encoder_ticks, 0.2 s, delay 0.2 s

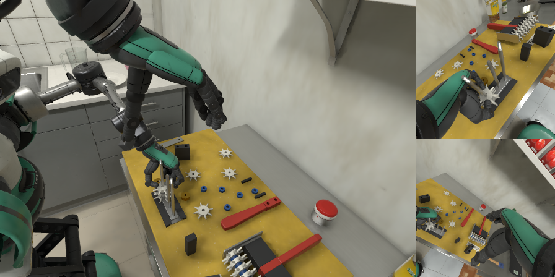R joints 17 130 37 92 -56 89 -155, 394 -302 434, 0 0 -100, 100 0 0, 96, tips 15 -12 123, 21 106 124, 4 106 125, -13 107 122, -28 104 102. L joints 110 21 -90 108 77 -65 74, 429 -125 98, -20 -20 -96, -90 41 10, 15, tips 18 -25 107, 18 -66 108, 7 -45 64, -11 -43 57, -21 -41 52. Torso joints 215. Base. Camera 299 -564 613, 42 69 -59, 87 -49 6
2244,3531,2464,3100,1416,3063,282,96,15,-12,123,21,106,124,4,106,125,-13,107,122,-28,104,102,3302,2285,1020,3278,2926,1311,2889,15,18,-25,107,18,-66,108,7,-45,64,-11,-43,57,-21,-41,52,215,0,0,2048

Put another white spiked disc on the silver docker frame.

2244,3531,2464,3100,1417,3063,282,96,15,-12,123,21,106,124,4,106,125,-13,107,122,-28,104,102,3303,2284,1019,3278,2923,1309,2896,14,18,-25,107,18,-65,108,7,-45,64,-11,-43,57,-22,-42,52,215,0,0,2048
